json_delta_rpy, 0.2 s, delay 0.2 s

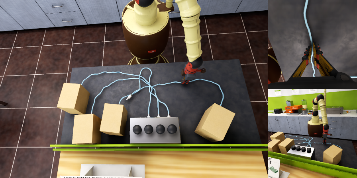R 521 153 26, -1 -5 -100, 98 -20 0, 6. Base. Camera 940 -188 1148, -38 -2 -93, 22 97 -11

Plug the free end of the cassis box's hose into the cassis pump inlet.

{"arm": {"position": {"x": 3.4, "y": 11.1, "z": -0.7}, "grip": 0.00}}
